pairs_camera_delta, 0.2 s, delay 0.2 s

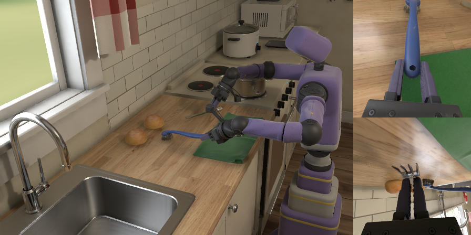R 160 -44 1636, -52 85 9, 46 37 -80, 4. L 111 71 1367, -60 25 76, 67 -36 65, 23. Camera 759, -5 -90 -44

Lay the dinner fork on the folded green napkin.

R: position x=+38 y=+22 z=-40 rotation rx=-1.0 ry=-15.7 rz=-8.1 grip=-4 | L: position x=+0 y=+0 z=+0 rotation rx=-0.1 ry=+0.0 rz=+0.0 grip=-9
